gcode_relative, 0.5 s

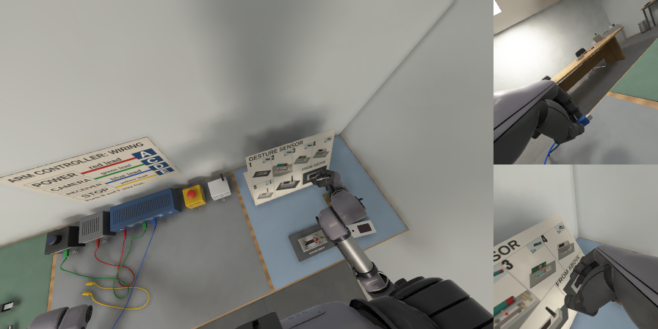R 358 -371 1004, 55 29 -78, 30 -94 -14, 28, tips 15 26 124, 22 69 125, 5 68 125, -11 40 66, -27 38 59. L 34 696 856, -31 15 -94, 89 -31 -34, 5, tips 15 -37 124, 21 -57 125, 5 -56 125, -12 -41 57, -27 -39 52. Base. Head -18 65. Camera 218 -19 1656, 40 -13 -91, -31 -95 0

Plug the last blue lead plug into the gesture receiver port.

T1 G91 G1 X0.0 Y0.0 Z0.0 A0.0 B0.0 C0.0 S28.3
T2 G91 G1 X13.8 Y-9.2 Z1.5 A-0.3 B-1.7 C-1.7 S0.0
T2 M100 (thumb) 2.9 -16.5 -12.7
T2 M100 (index) -1.0 9.7 -5.6
T2 M100 (middle) 0.0 8.3 -6.7
T2 M100 (ring) 0.0 -0.9 -0.3
T2 M100 (little) -0.2 -0.9 -0.7
